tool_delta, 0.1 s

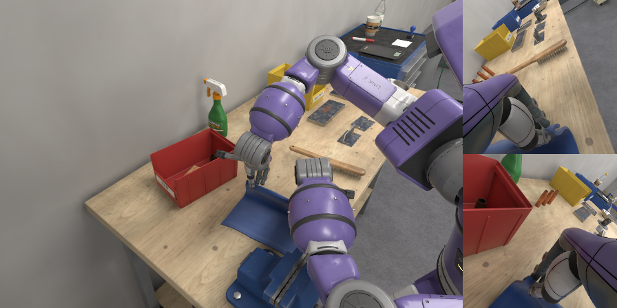R 68 623 664, -1 100 0, 31 0 95, 2, tips 15 30 125, 21 47 125, 4 47 125, -13 47 122. L 218 622 570, -1 100 0, -31 0 -95, 3, tips 14 -30 124, 21 -47 124, 5 -48 126, -12 -47 122. Camera 698, 0 62 79, 100 0 0

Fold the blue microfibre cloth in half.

R508462499500500500498t501511497i499495498m500498499r500500500 L493538500500501500497t502490498i499505498m500504498r500500500
